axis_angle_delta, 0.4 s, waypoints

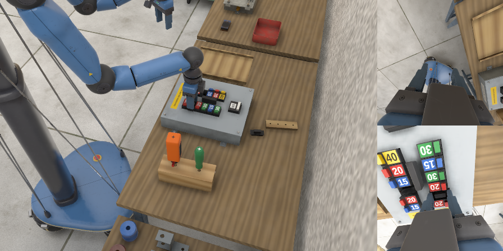R 514 -217 89, 0 0 -100, -63 -77 0, 35. L 553 217 166, 0 0 -100, 29 -96 0, 60. Base. Camera 150 -1089 1102, 23 59 -78, 93 -37 0

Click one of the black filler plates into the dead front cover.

right position: 0.1 0.0 0.6; rotation: -0.35 -0.94 0.03 0.5; gripper: 1.1
left position: 0.0 0.0 0.0
base: 0.0 0.0 0.0
